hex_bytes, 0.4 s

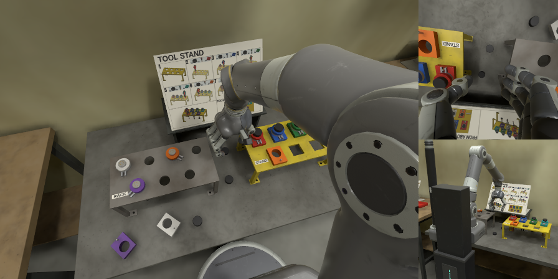R 74 599 373, 0 100 0, -95 0 -32, 65, tips 0 -45 176, 30 42 178, 0 42 178, -30 42 178. Base. Camera 839, 0 84 54, 100 0 0

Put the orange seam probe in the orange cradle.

678C507FC7F7801794928800800800800800800800800800800800800800800800
